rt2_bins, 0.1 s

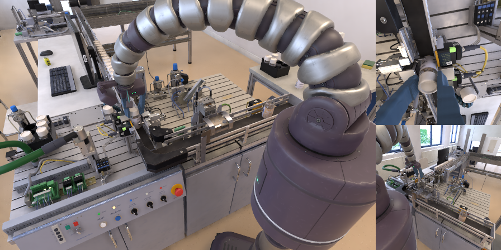R 726 -192 991, 23 -22 -95, 71 71 1, 42. Camera 219 498 1604, 24 -73 -64, -95 -31 -1

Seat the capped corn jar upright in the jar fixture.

0 128 128 128 129 129 128 128
